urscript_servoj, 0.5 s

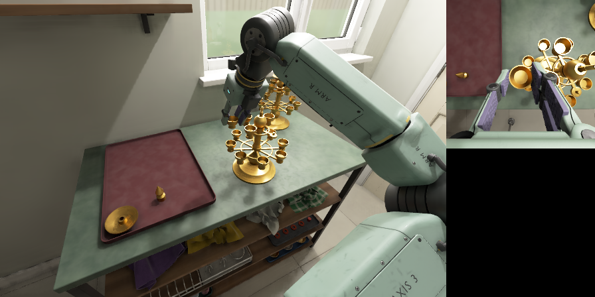R joints 66 103 -55 108 -77 92 26, 715 -32 262, 43 19 -88, 39 -92 0, 36. Torso joints 619. Base. Camera 242 -1 522, 79 -1 -62, -1 -100 0
servoj([1.1600, 1.8033, -0.9644, 1.8819, -1.3454, 1.6048, 0.4461])
rq_move(179)
set_torso([0.619])
set_base([0.000, 0.000, 0.0000])

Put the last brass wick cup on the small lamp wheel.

servoj([1.2949, 1.7083, -0.9465, 1.7655, -1.3754, 1.6578, 0.1947])
rq_move(197)
set_torso([0.618])
set_base([0.000, 0.000, 0.0001])
